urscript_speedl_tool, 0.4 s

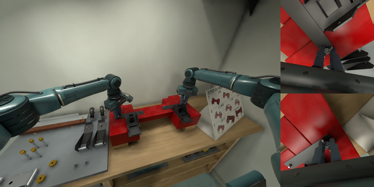R 294 383 517, 0 100 1, 99 1 -11, 14. L -129 384 398, -1 100 0, -55 -1 -84, 14. Base. Head -15 31. Camera 527, 0 52 86, 100 0 0

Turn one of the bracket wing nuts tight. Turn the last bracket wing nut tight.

speedl(in_tool([0.000, 0.002, 0.001, 0.01, 0.02, 2.21]), a=5) # right
rq_move(255) # right
speedl(in_tool([0.000, 0.000, 0.001, 0.00, -0.02, 2.24]), a=5) # left
rq_move(255) # left
set_base([0.000, 0.000, 0.000])
set_head([0.00, 0.00])
